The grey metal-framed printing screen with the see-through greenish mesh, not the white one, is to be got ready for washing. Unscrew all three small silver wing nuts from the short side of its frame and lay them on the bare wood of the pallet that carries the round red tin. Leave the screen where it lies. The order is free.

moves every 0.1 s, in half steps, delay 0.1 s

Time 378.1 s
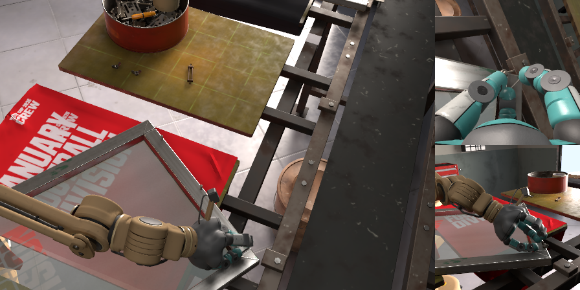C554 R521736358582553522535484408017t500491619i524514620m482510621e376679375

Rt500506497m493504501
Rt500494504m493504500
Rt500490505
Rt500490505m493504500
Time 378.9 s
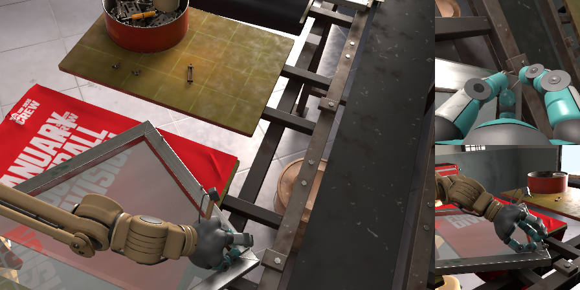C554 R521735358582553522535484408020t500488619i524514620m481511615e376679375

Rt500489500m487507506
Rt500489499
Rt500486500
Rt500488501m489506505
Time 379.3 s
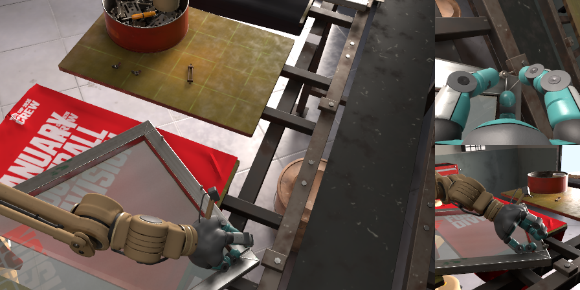C554 R521735358582553522535484408031t500474619i524514620m479512616e376679375

Rm490506505
hold
Rt500493500m492505501
Rm497502504
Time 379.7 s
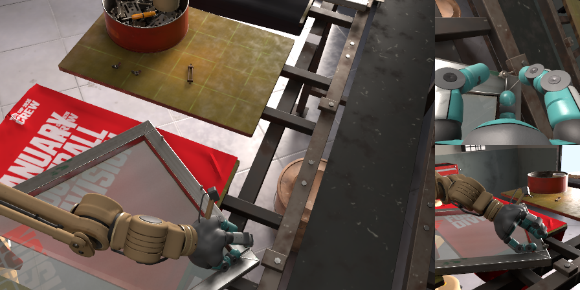C554 R521735358582553522535484408038t500464620i524514620m479512617e376679375

Rm506496500
Rm506496500
Rm507496499
Rm507496499
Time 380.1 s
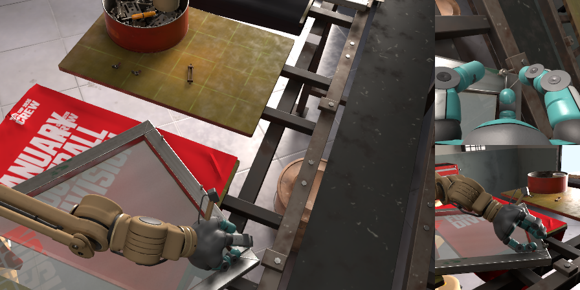C554 R521736357582553522535484408037t500458620i524514620m484509617e376679375

R500498500m507496498
hold
Rm502499501
R499500501
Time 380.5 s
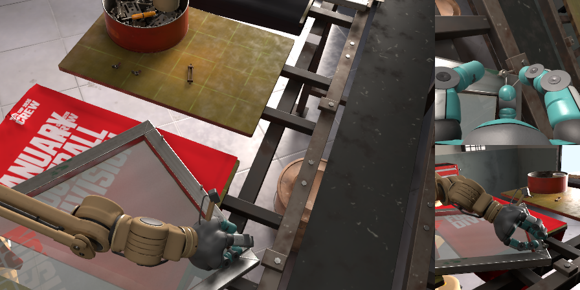C554 R521736358582553522535484408033t500458620i524514620m490506616e376680375

hold
Rm498501503
Rm498501503
R500498500m499501502
R500488500m498501502
R499478499501502501500m496502502
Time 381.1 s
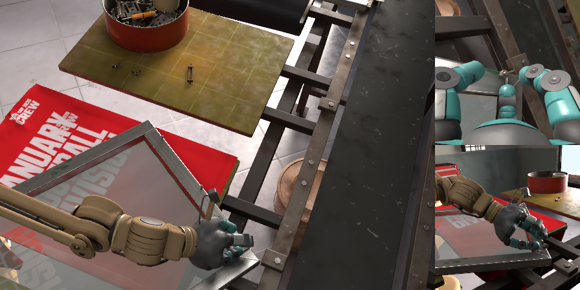C554 R521736358582553522535484408034t500458620i524514620m488507620e376679375

R501480496500512506500
R506488494502522510500
R508494494503528511500
R508498491503532511500
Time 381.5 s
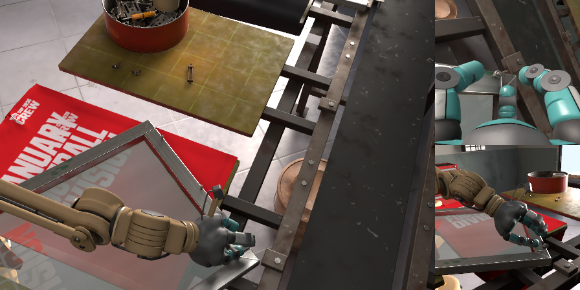C554 R522732357581557514526487404037t500458620i524514620m485509622e376678377

R507500490502532513500
R507500490502532513500
R507502490503532511500
R507506490504530510500
